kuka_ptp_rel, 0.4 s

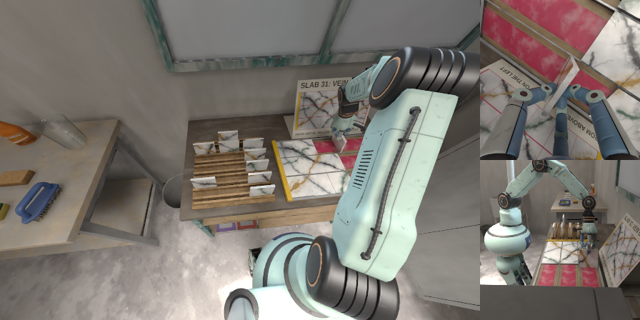R joints 26 44 85 -25 42 -99, 515 -341 109, -1 -34 -94, -1 94 -34, 5, tips 0 -14 147, 6 7 144, -6 7 144. Torso joints 322. Base. Head -6 57. Camera 37 203 710, 54 -5 -84, -10 -100 0

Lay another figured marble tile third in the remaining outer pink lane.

PTP_REL {A1 -4.75, A2 -0.20, A3 4.73, A4 -16.75, A5 -1.24, A6 18.36}
GRIP(15.0)
SET_thumb({thumb_x 0.0, thumb_y -18.2, thumb_z 5.6})
SET_index({index_x 11.8, index_y 8.6, index_z 5.3})
SET_middle({middle_x -11.5, middle_y 10.4, middle_z 5.2})
